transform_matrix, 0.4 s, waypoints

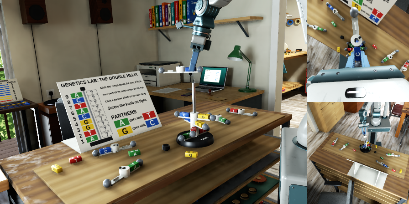R 488 -178 297, 26 6 -96, 22 -98 0, 17. Camera 182 803 401, 43 -88 -22, -90 -43 -6
matrix: 0.939 0.220 0.263 0.488 0.211 -0.976 0.061 -0.178 0.270 -0.002 -0.963 0.297; gripper: 0.017

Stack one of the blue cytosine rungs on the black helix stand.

matrix: 0.834 0.501 0.232 0.464 0.483 -0.866 0.131 -0.230 0.266 0.003 -0.964 0.295; gripper: 0.000
